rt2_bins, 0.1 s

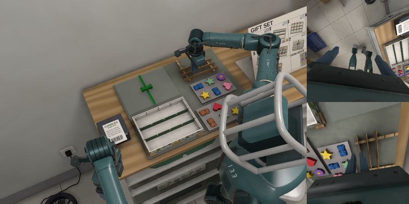R 347 -552 949, 0 1 -100, 64 -77 0, 12. L 477 158 1189, 0 0 -100, 0 -100 0, 110. Base. Camera 186 483 2147, 21 -55 -81, -96 -26 -7

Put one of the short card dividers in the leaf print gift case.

0 128 126 127 128 128 128 227 128 128 128 128 128 128 0 128 128 128
